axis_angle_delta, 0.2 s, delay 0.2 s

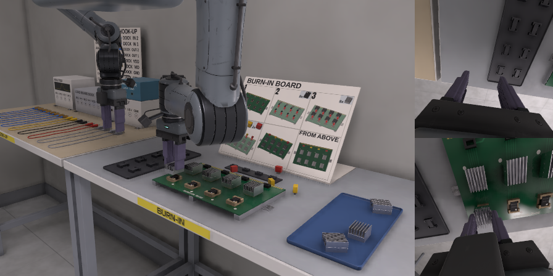R 244 88 64, 0 0 -100, 0 -100 0, 33. L 240 371 123, 0 0 -100, 0 -100 0, 60. Base. Camera -408 -631 403, 71 65 -26, 68 -74 1

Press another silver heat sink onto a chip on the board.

right position: -0.1 -0.1 -0.3; gripper: 0.0
left position: 0.0 0.0 0.0
